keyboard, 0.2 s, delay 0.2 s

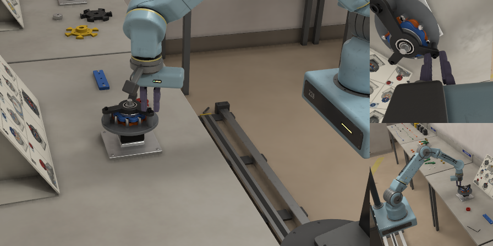R -67 627 1177, 0 100 0, 100 0 -8, 15. Base. Camera 743, 1 49 87, 100 -2 0

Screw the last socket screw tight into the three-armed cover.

> s2 q16
